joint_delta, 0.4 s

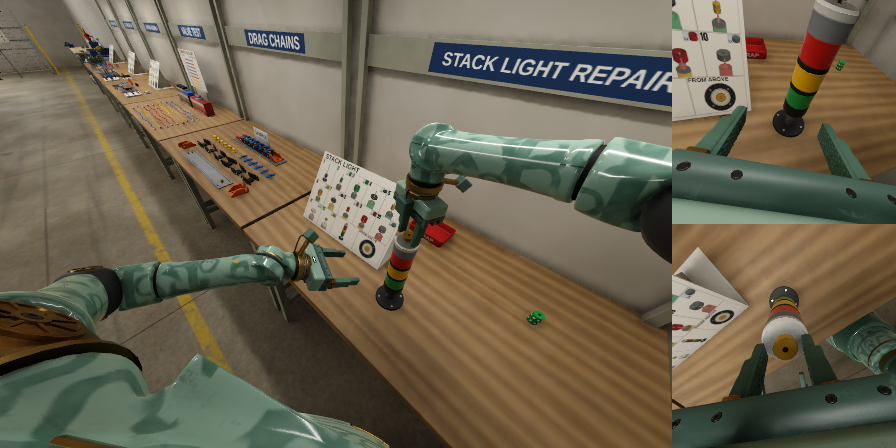R joints 102 -2 -111 60 137 -93 132, 509 23 294, 0 -1 -100, -72 -70 1, 41. L joints 21 56 -52 115 45 -20 15, 440 149 183, 62 -66 -43, -73 -69 0, 84. Torso joints 509. Base. Camera 99 33 673, 67 29 -68, 40 -92 0

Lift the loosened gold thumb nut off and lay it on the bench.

R541486431503559547754500 L501502504507501493505500 T496 B500500500
